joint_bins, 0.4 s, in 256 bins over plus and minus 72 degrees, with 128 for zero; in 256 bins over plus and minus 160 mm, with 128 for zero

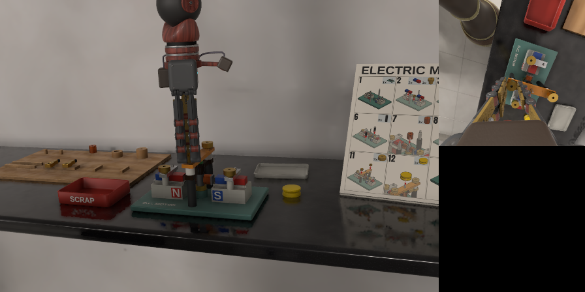R joints 53 24 35 85 0 37 -146, 388 -469 132, 0 0 -100, 100 6 0, 26. Torso joints 397. Camera -516 -565 376, 97 4 -26, 3 -100 -5

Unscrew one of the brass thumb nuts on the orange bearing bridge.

128 128 128 128 128 128 213 65 128
